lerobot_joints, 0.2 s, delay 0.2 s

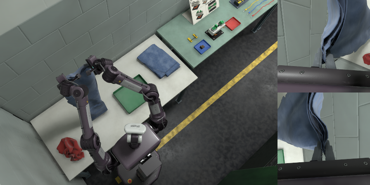R joints 156 7 -117 47 -72 45 45, 592 -47 920, 68 31 -67, 70 2 72, 7. L joints 160 -1 -140 41 -74 59 40, 598 117 915, 67 -8 -74, -74 0 -67, 7. Torso joints 934. Base. Camera -130 139 2206, 27 -24 -93, -63 -78 1
{"right_j1.pos": 156.0, "right_j2.pos": 6.7, "right_j3.pos": -116.7, "right_j4.pos": 46.9, "right_j5.pos": -71.9, "right_j6.pos": 44.8, "right_j7.pos": 44.6, "right_grip.pos": 6, "left_j1.pos": 159.6, "left_j2.pos": -1.3, "left_j3.pos": -139.8, "left_j4.pos": 41.2, "left_j5.pos": -73.6, "left_j6.pos": 58.6, "left_j7.pos": 40.0, "left_grip.pos": 7, "t1.pos": 933.6, "forward.pos": 0.0, "left.pos": 0.0, "turn_left.pos": 0.0}

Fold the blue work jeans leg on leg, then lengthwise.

{"right_j1.pos": 157.4, "right_j2.pos": 11.7, "right_j3.pos": -112.6, "right_j4.pos": 54.9, "right_j5.pos": -73.0, "right_j6.pos": 40.7, "right_j7.pos": 47.0, "right_grip.pos": 5, "left_j1.pos": 162.2, "left_j2.pos": 2.2, "left_j3.pos": -133.7, "left_j4.pos": 47.8, "left_j5.pos": -75.8, "left_j6.pos": 53.2, "left_j7.pos": 41.8, "left_grip.pos": 5, "t1.pos": 933.8, "forward.pos": 0.0, "left.pos": 0.0, "turn_left.pos": 0.0}
